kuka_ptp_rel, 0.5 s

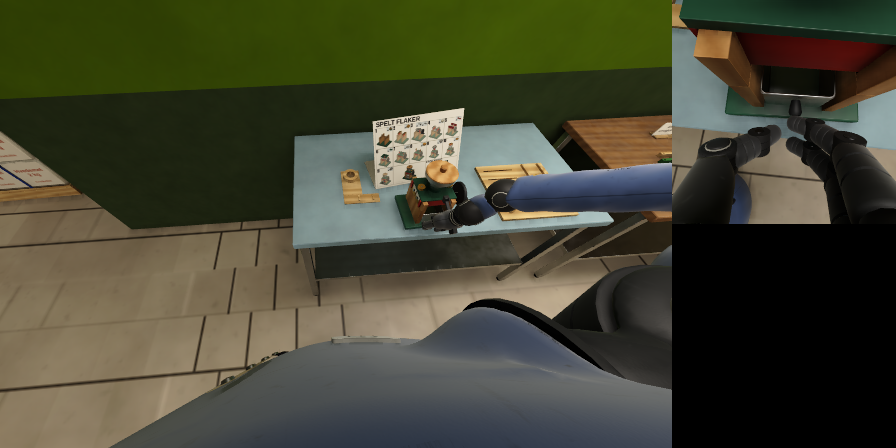R joints 77 78 -121 118 -27 -35 -154, 568 -513 48, 40 -3 -92, -7 -100 0, 6, tips 0 -15 176, 15 13 177, -15 14 178. Torso joints 924. Base. Camera 121 -24 892, 53 -11 -84, -20 -98 -1

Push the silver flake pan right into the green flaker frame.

PTP_REL {A1 -0.84, A2 1.78, A3 -0.14, A4 2.09, A5 1.08, A6 -1.23, A7 -1.22}
GRIP(24.7)
SET_thumb({thumb_x 0.0, thumb_y -10.3, thumb_z 0.0})
SET_index({index_x 0.0, index_y 12.4, index_z 0.1})
SET_middle({middle_x 0.0, middle_y 11.6, middle_z -0.1})
